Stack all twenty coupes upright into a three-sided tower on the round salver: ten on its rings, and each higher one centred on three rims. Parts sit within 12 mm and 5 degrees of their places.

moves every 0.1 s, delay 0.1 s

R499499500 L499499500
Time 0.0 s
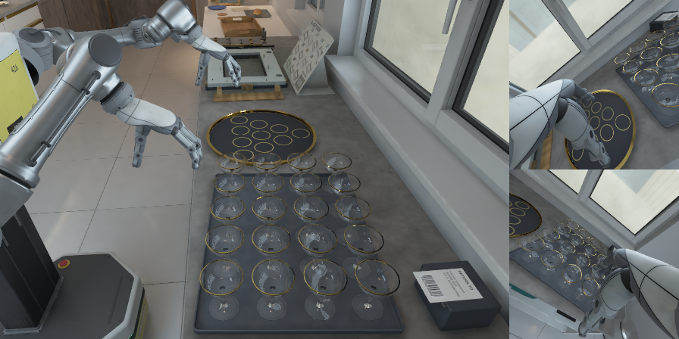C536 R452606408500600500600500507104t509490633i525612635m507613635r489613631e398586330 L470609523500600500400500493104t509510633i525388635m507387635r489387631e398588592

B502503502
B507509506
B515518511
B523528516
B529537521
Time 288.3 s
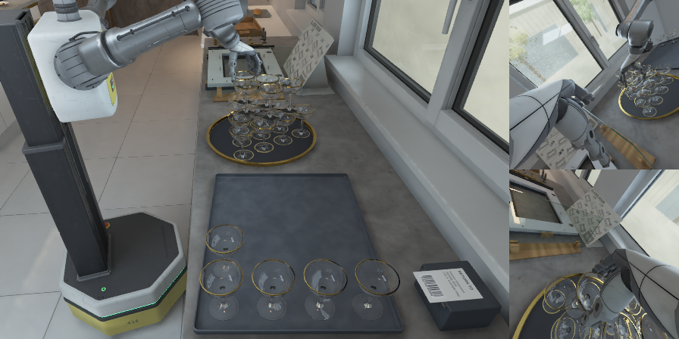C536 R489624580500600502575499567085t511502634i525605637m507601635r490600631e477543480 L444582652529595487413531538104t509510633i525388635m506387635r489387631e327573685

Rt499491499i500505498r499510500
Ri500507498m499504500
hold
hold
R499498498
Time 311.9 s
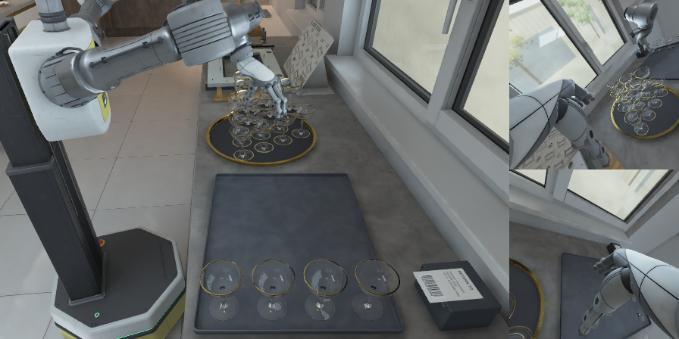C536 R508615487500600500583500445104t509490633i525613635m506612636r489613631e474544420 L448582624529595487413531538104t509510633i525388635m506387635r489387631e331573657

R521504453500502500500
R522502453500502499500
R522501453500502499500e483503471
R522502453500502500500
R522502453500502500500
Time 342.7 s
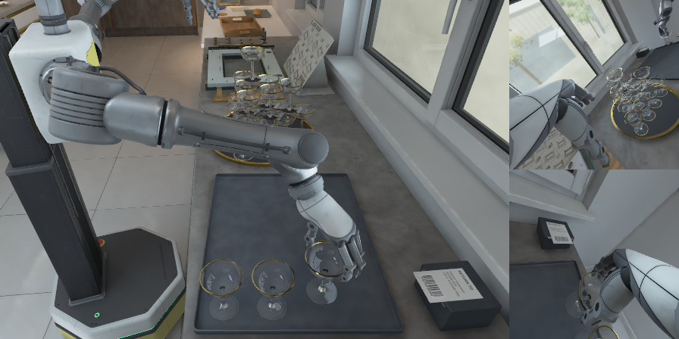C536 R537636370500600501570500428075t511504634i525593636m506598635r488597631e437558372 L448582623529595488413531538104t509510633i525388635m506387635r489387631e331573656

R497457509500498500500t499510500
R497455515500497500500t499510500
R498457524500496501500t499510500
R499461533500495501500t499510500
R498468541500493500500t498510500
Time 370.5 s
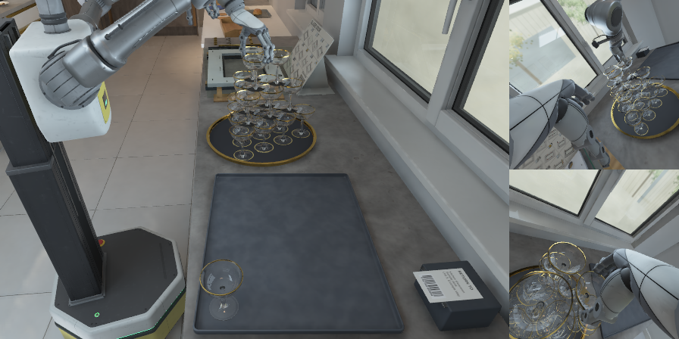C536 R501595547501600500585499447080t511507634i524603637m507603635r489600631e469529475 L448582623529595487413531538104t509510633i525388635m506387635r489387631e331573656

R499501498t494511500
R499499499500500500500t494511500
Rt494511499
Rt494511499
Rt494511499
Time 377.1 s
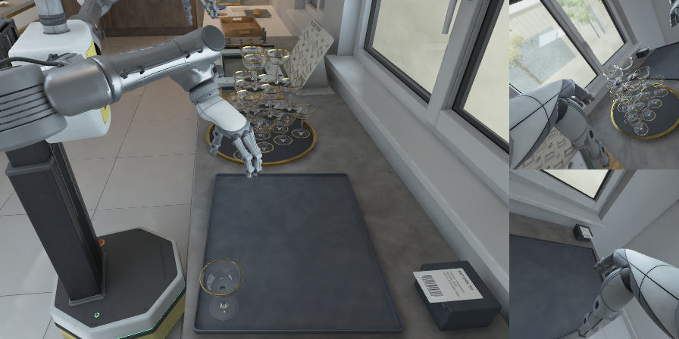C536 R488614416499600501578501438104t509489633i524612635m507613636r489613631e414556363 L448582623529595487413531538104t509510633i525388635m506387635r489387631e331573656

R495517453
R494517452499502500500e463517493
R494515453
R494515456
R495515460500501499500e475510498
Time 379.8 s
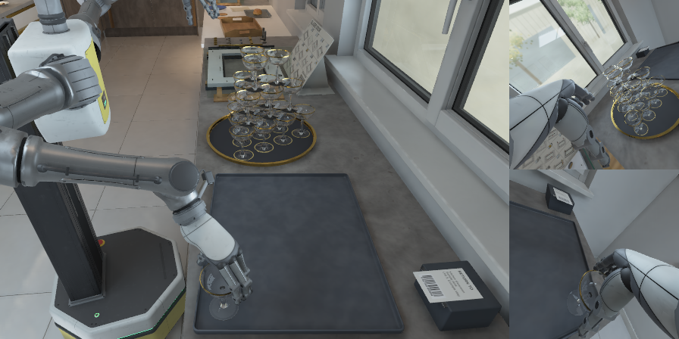C536 R483652370500600501576501435104t509489633i524612635m507613636r489613631e390564358 L448582623529595487413531538104t509510633i525388635m506387635r489387631e331573656

hold
hold
R499496500t501506501i500495501m500497500r499497500
R499494500t501508501i500493501m500495500r499495500
Rr500495500
Rt501504500i500497500m500496500r500495500
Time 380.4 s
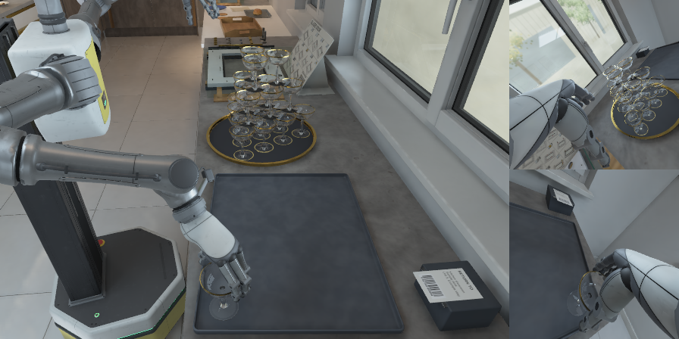C536 R483651370500600501576501435095t510496634i524606636m507609636r488609631e389564358 L448582623529595487413531538104t509510633i525388635m506387635r489387631e331573656

Rt501504500i500497500m500496500r500495500
Rt501504500i500497500m500496500r500495500
Rt501504500i501497500m500495500r500495500
Rt501504500i501497500m500495500r500495500
Rt501504500m500495500r500495500
Rt501504500i500497500m500495500r500495500
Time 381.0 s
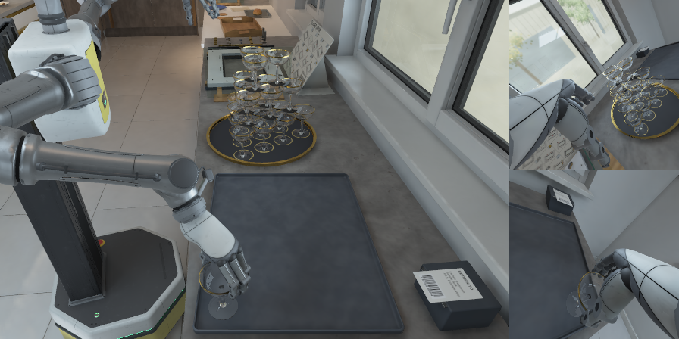C536 R483651370500600501576501435080t511504634i525600636m507601636r489600631e389564358 L448582623529595487413531538104t509510633i525388635m506387635r489387631e331573656

Rt500499500m500501500r500501500
Ri500497500m500501500r500501500
Ri500497499
Rt500501500
Ri500496500
Rt500503500i500498500
Rt500508501i499496501m500498500r500499500
Rt500513500i499494500m500497499r500498500
Rt500512500i499493500m500497500
Rt500511500i500492500m500496500r500498500
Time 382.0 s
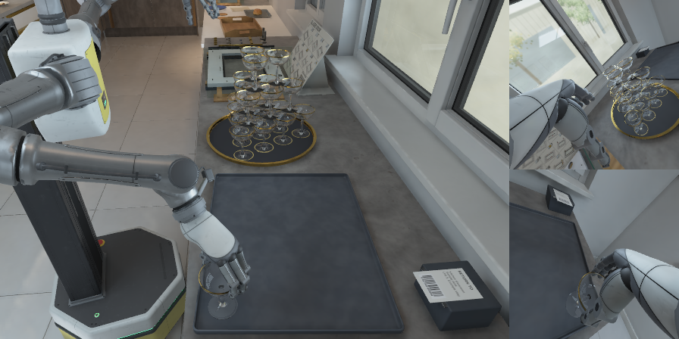C536 R483651370500600501576501435076t511505634i525594635m507600635r488599631e389564358 L448582623529595487413531538104t509510633i525388635m506387635r489387631e331573656

R499496500t500511500
R499493500t500511500r500497500
R499489500t500511500
R499485501t500511500i499493500
R499479501t500511500
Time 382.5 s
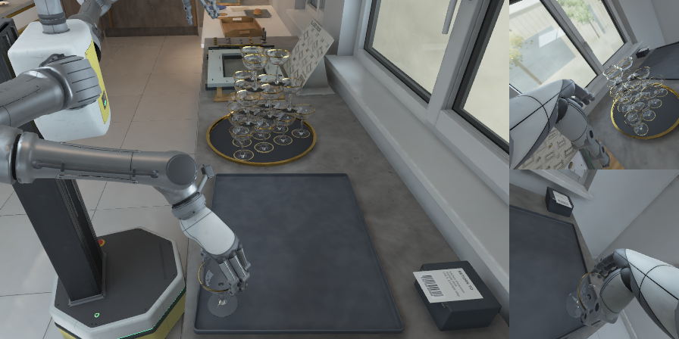C536 R483648370500600501576501435075t511505634i525594635m507599635r488599631e388564358 L448582623529595488413531538104t509510633i525388635m506387635r489387631e331573656

R499473501t500511500
R499468501t500512500e490503500
R499464501t500512500
R500458502t499511500
R501454505t499511500e497500501
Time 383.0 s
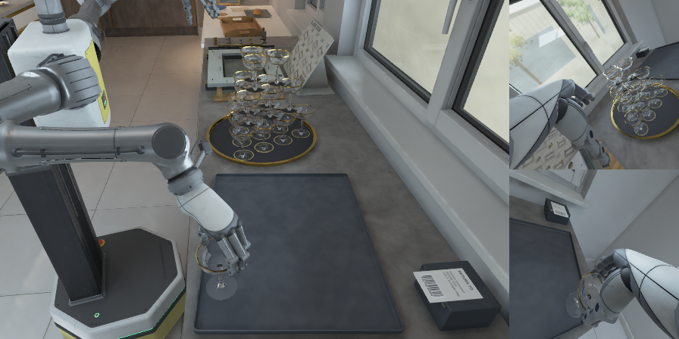C536 R483633371500600501576501435075t511505634i525594635m507599635r488599631e383564359 L448582623529595488413531538104t509510633i525388635m506387635r489387631e331573656

R502452511t499511500
R502452516500499500500t499511500
R503455524500498500500t499511500e513495499
R503460532500497500500t499511500
R504467540500497500500t499511500
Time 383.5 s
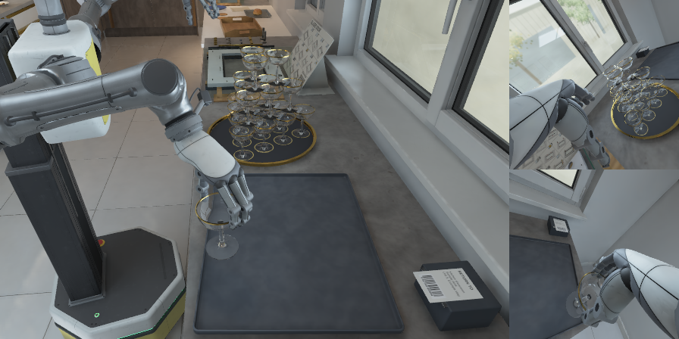C536 R485609379501600501577500436075t511505634i525594635m507599635r488599631e384563359 L448582623529595488413531538104t509510633i525388635m506387635r489387631e331573656

R504472544500497501500t499511500
R505475546500497501500t499511500e536491503
R506477546500497500500t499511500
R506478546500497500500t499511500
R505478546500497500500t499511500
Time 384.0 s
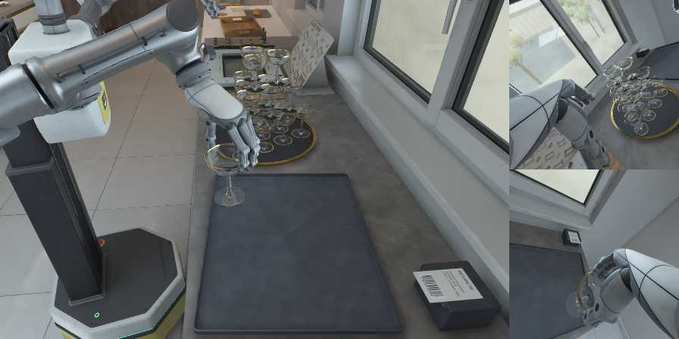C536 R488595402500600500580500440075t511505634i525594635m507599635r488599631e399558360 L448582623529595488413531538104t509510633i525388635m506387635r489387631e331573656

R507478547500497500500t499511500
R509477547500497500500t498511500
R509476546500497501500t498511500
R508476545500497500500t498511500r501497500
R506476545500496500500t498511500
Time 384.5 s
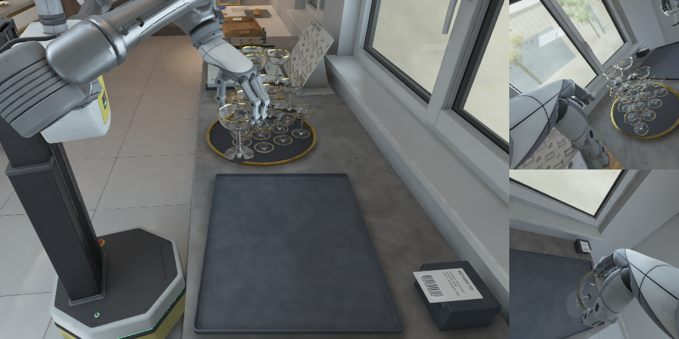C536 R492584426500600500583500444075t511505634i525593635m507599635r488599631e422550367 L448582623529595488413531538104t509510633i525388635m506387635r489387631e331573656

R505476545500496500500t498511500e537480527
R504476545500497500500t498511500
R504475544500497500500t498511500
R504476545501497500500t498511500
R505477545501497500500t498511500
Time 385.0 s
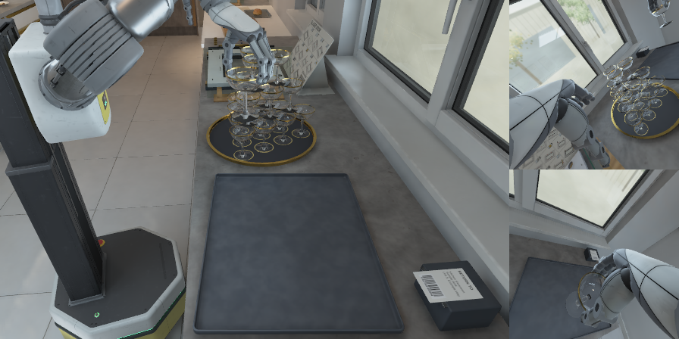C536 R495571450500600500586500449075t511505634i525593635m507599635r489599631e441540382 L448582623529595488413531538104t509510633i525388635m506387635r489387631e331573656

R506478546500497500500t498511500e525477538
R506479547500496500500t498511500e517470540
R505481548500496499500t498511500e512468541
R504485549500497499500t498511500e510470543
R505491549500497499500t498511500
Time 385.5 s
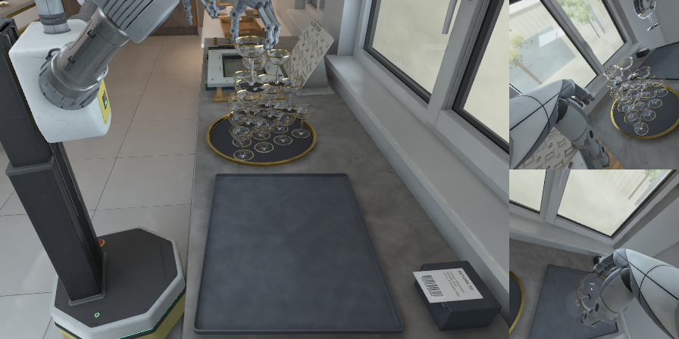C536 R499561475500600500589500454075t511505634i525593635m507599635r489599631e452527402 L448582623529595488413531538104t509510633i525388635m506387635r489387631e331573656

R505495549501496500500t498511500e514485543
R506498550501496500500t498511500
R505499551501497499500t498511500
R505499551501497499500t498511500
R505498550501496499500t497511500
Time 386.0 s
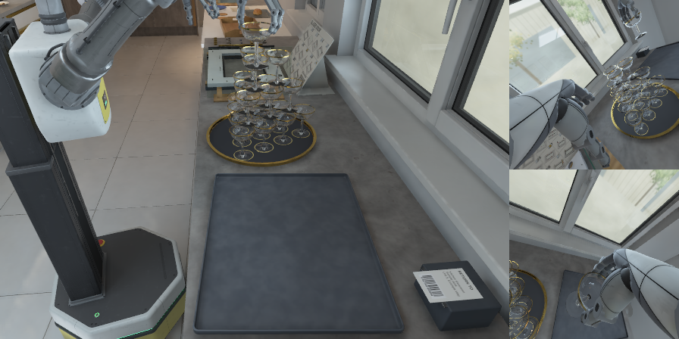C536 R502560502500600499591500459075t511505634i525593635m507599635r489599631e459518425 L448582623529595488413531538104t509510633i525388635m506387635r489387631e331573656

R504497548501496499500t497511500
R503498546500497499500t497511500
R503499544500497500500t497512500e503499544
R504500542501497500500t497512500
R504498539501497499500t497511500
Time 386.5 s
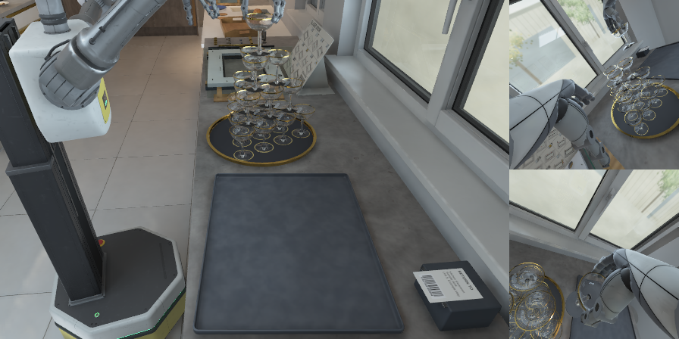C536 R505559527499600499594500465075t511505634i525593635m507599635r489599631e463517449 L448582624529595487413531538104t509510633i525388635m506387635r489387631e331573656

R503497536501497499500t497511500
R501497533501497499500t497512500
R501499530t497512500
R501501526501498499500t497511500
R501503522t497511500
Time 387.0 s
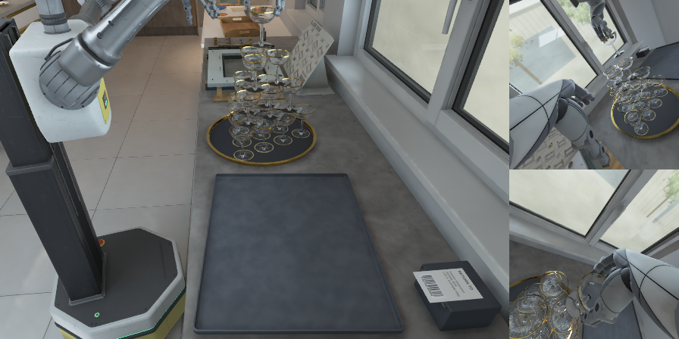C536 R506559546500600499595500469075t511505634i525593635m507599635r489599631e463518468 L448582623529595487413531538104t509510633i525388635m506387635r489387631e331573656

R501504519501498500500t497511500
R501505516t497512500
R501506514500499499500t497512500
R500507512500499499500t497511500r500497501
R499506509t497511500
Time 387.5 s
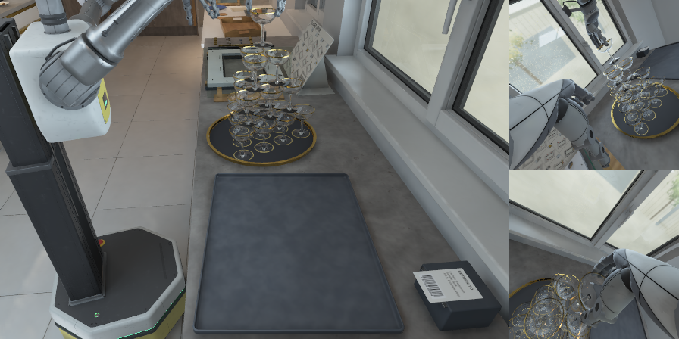C536 R507562556500600499596500471075t511505634i525593635m507599635r489598631e462521478 L448582623529595487413531538104t509510633i525388635m506387635r489387631e331573656

R499505506t497511500r500498500
R500503503t497512500r500499500
R500501501t497512500i500494500
Rt497511500r500498500
R499499499t497511500r500498500
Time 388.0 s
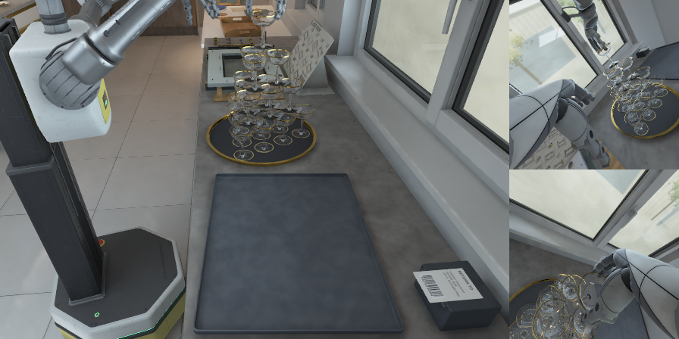C536 R508564560500600500596500471075t511505634i525593635m507599635r489599632e463523482 L448582623529595487413531538104t509510633i525388635m506387635r489387631e331573656

Rt497511500
Rt497511500
Rt496511500
Rt496511500
R499499497t496511500
R499499496t496512500
Rt496512500
Rt496511500i499494500
Rt496511500
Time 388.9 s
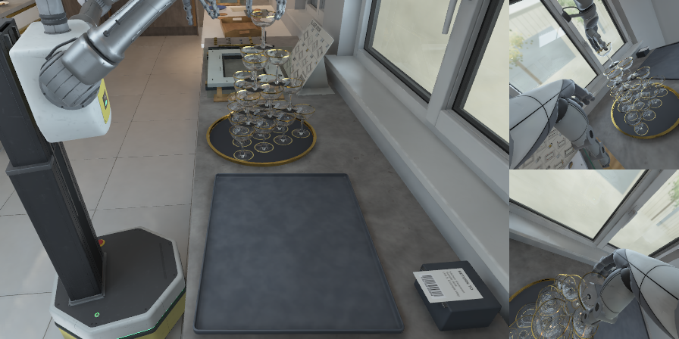C536 R508564559500600500596500472075t511505634i526593635m507599635r489599631e463523481 L448582623529595487413531538104t509510633i525388635m506387635r489387631e331573656

Rt496511500
R498500498500499500500t496512500
R498501499t496512500m501497500
R498503499t496511500
R498504499t496511500
R498505499t496511500m500497500
R498505500t496512500
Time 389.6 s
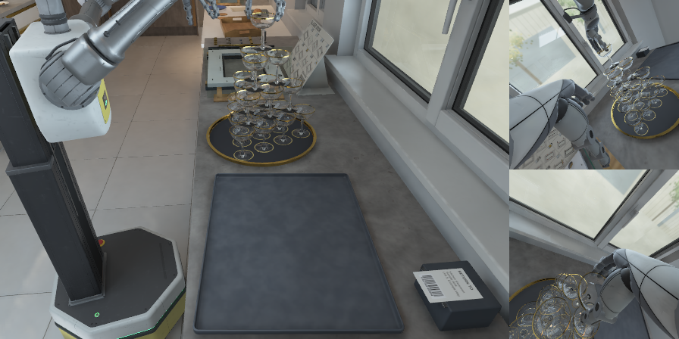C536 R507566559500600500596500472075t511505634i525593635m507599635r488599631e463523481 L448582623529595487413531538104t509510633i525388635m506387635r489387631e331573656

R498505500t496512500
R499504499t496511500
R499503498t496511500
R499501498t496511500
R498501498t496512500
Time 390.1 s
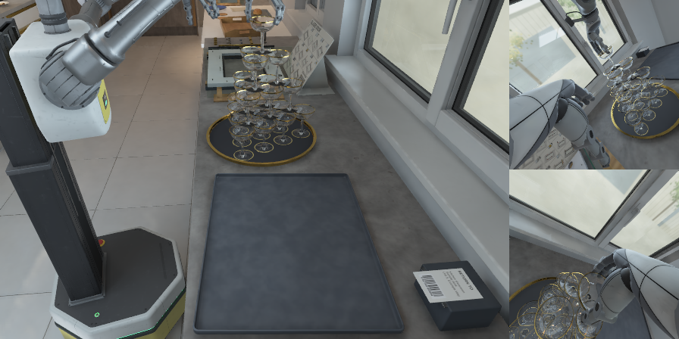C536 R507569560500600500596500472075t511505634i525593635m507599636r488599631e464524481 L448582624529595487413531538104t509510633i525388635m506387635r489387631e331573656

Rt496512500
R499501498t496511500
Rt496511500
R499500498t496511500
R499499498t496511500
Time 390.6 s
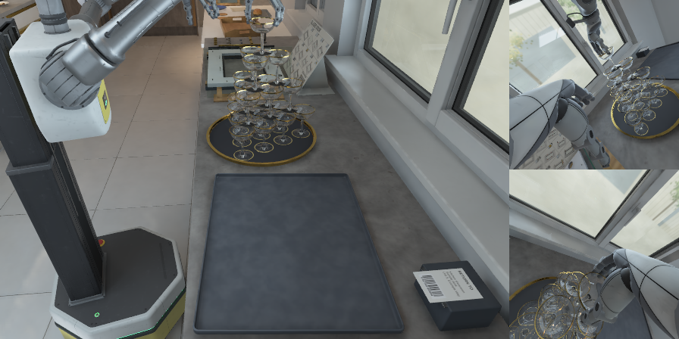C536 R507570560500600500596500472075t511505634i525593635m507599636r488599631e464524481 L448582623529595487413531538104t509510633i525388635m506387635r489387631e331573656

Rt496511500
Rt496511500
Rt496511500r501498500
Rt496511500
Rt496511500
Rt497507500i500496500m500498500r500499500
Rt500501500i500499500m500499500r499500500
Rt500499500i500501500m500501500
Rr500501500
Rt500499500i500501500m500502500r501502500
Ri500501500
Rt499496500i500504500m500504500r500504500
Rt499493500i499511500m500507500r500507500
Rt498491500i499513500m500510500r500509500
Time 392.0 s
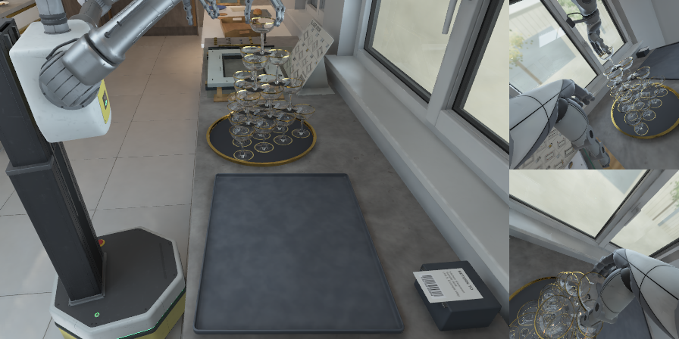C536 R507570560500600500596500472084t510500634i526598636m507603636r489603632e464524481 L448582623529595487413531538104t509510633i525388635m506387635r489387631e331573656

Rt499491499m499508500r500508500
Ri500504500r500505500
Ri500503499
hold
hold
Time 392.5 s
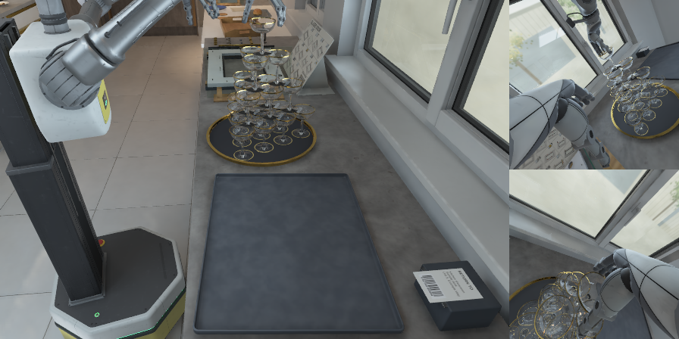C536 R507570560500600500596500472104t509490633i525611635m506613636r489613632e464524481 L448582623529595487413531538104t509510633i525388635m506387635r489387631e331573656

Ri500501500
hold
hold
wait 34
R500497498
R500495498
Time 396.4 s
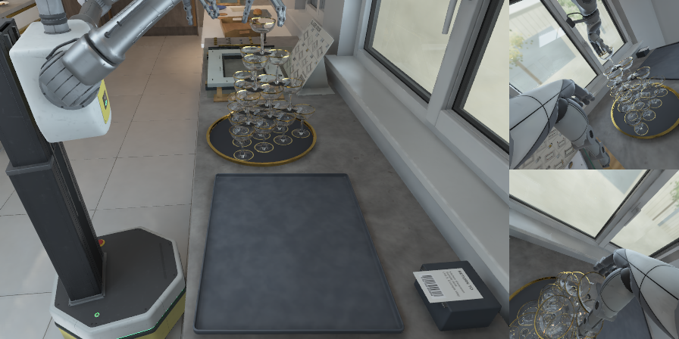C536 R507570560500600500596500472104t509490633i525612635m506613636r489613632e464524481 L448582623529595487413531538104t509510633i525388635m506387635r489387631e331573656

R499494499
R498492499501500500500
R498489499
R499486498
R500484499
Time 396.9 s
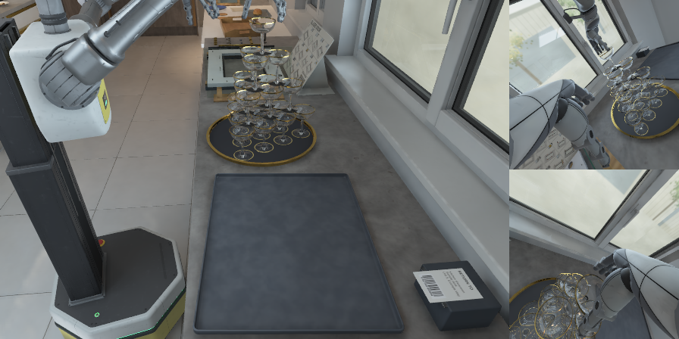C536 R507566560500600500596500472104t509490633i525612635m506613636r489613632e463523481 L448582623529595487413531538104t509510633i525388635m506387635r489387631e331573656

R500484499
R499486499
R499489498
R499493498
R499496498
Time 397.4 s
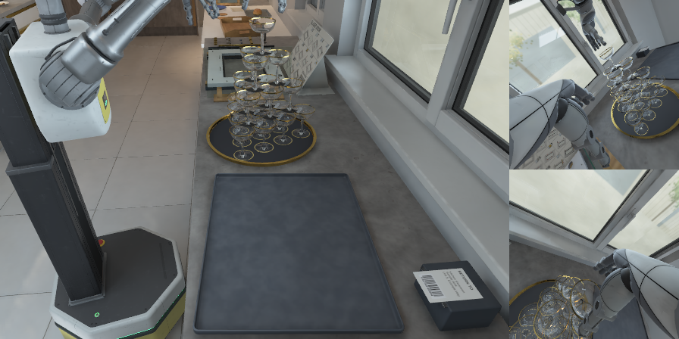C536 R507559560500600500596500472104t509490633i525612635m506613636r489613632e461521483 L448582624529595487413531538104t509510633i525388635m506387635r489387631e331573656

hold
hold
R497498496
R496497492
R495497485
R494497479
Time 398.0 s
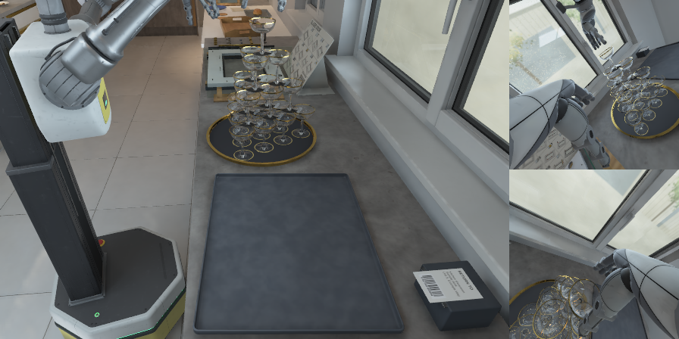C536 R506558559500600500596500472104t509490633i525612635m506613636r489613632e461520481 L448582624529595487413531538104t509510633i525388635m506387635r489387631e331573656

R493496473
R492496467
R491497461500500501500
R490498455
R490499450
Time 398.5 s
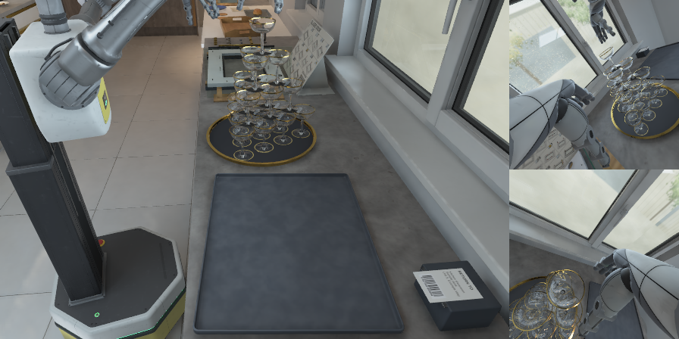C536 R503557545500600501596500473104t509490633i525612635m506613636r489613632e463517466 L448582623529595487413531538104t509510633i525388635m506387635r489387631e331573656

R489500448
R488502448
R486504449
R487505451
R488506452
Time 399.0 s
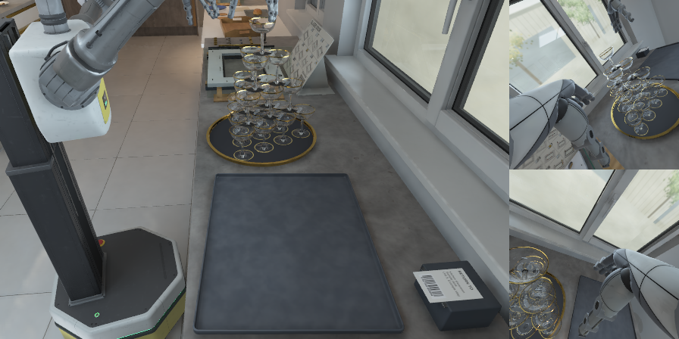C536 R497558519500600501596500473104t509490633i525612635m506613636r489613632e462517439 L448582623529595487413531538104t509510633i525388635m506387635r489387631e331573656

R487509452499500501500e490506456
R486511451
R486510452
R486509453
R485510453
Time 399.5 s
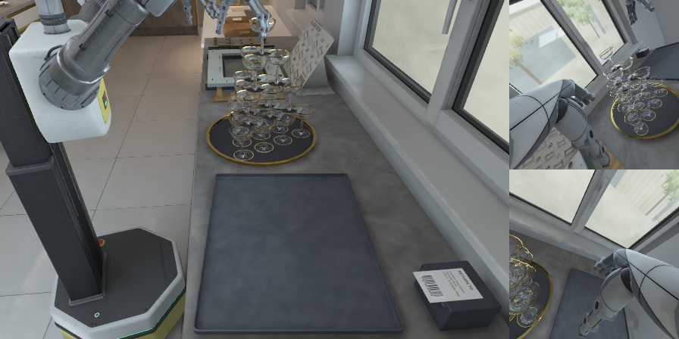C536 R490563495500600501596500473104t509490633i525612635m506613636r489613632e456521415 L448582623529595487413531538104t509510633i525388635m506387635r489387631e331574656

R484510453
R486510455
R487509458
R489508462
R490508466e479513472
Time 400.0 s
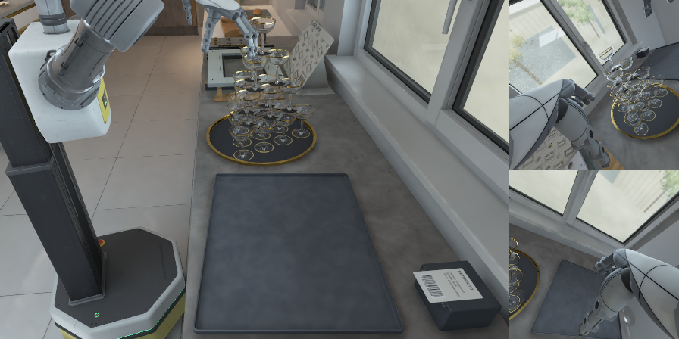C536 R483568472500600501596500473104t509490633i525612635m506613636r489613632e446529393 L448582623529595487413531538104t509510633i525388635m506387635r489387631e331574656

R492507471
R493505476
R494504480
R495504484
R496503488
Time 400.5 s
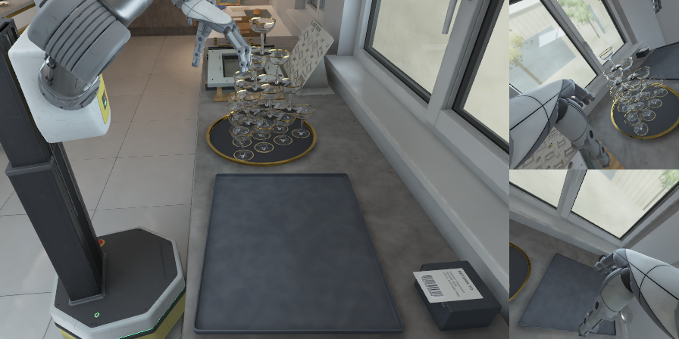C536 R479572458500600501596500473104t509490633i525612635m506613636r489613632e437536381 L448582623529595487413531538104t509510633i525388635m506387635r489387631e331573656

R497501492
R498500496
hold
hold
hold
hold
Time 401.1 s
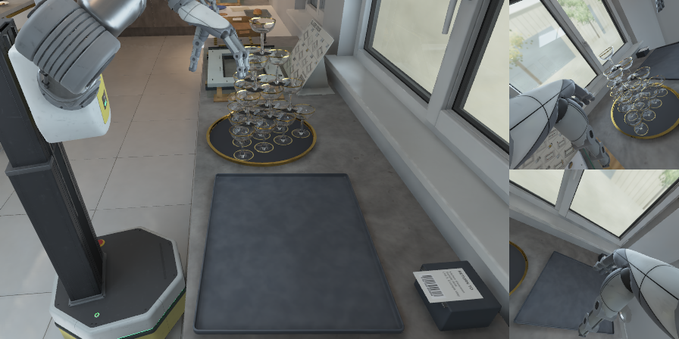C536 R478573455499600500596501473104t509490633i525612635m506613636r489613632e434538378 L448582623529595487413531538104t509510633i525388635m506387635r489387631e331573656

hold
R499499500
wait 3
R499500499
hold
hold
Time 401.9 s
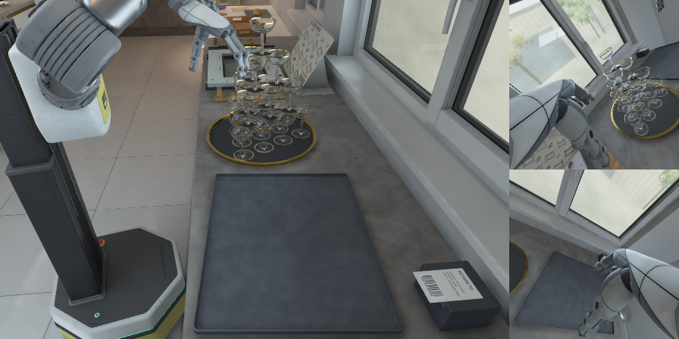C536 R478573455499600500596501473104t509490633i525612635m506613636r489613632e434538378 L448582623529595487413531538104t509510633i525388635m506387635r489387631e331573656

hold
hold
hold
